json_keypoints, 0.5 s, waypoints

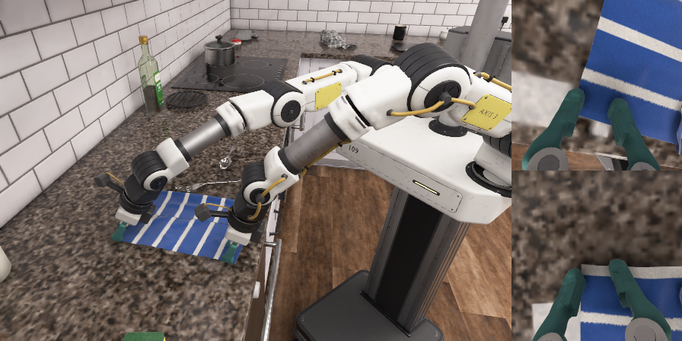R 715 -298 18, 41 -31 -86, -60 -80 0, 26. L 541 -100 17, 22 -22 -95, -72 -69 -1, 26. Camera 785 332 557, -48 -67 -56, -81 58 0
{"right": {"points": [666.2, -261.2, 120.9, 728.9, -279.8, 17.7, 701.6, -316.3, 17.8]}, "left": {"points": [514.5, -73.8, 131.4, 524.3, -115.6, 17.0, 557.1, -84.0, 17.3]}}

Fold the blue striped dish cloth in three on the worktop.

{"right": {"points": [664.8, -260.7, 117.3, 724.9, -283.6, 14.4, 703.6, -312.1, 14.5]}, "left": {"points": [514.8, -74.1, 128.6, 527.7, -112.1, 14.1, 553.3, -87.5, 14.3]}}
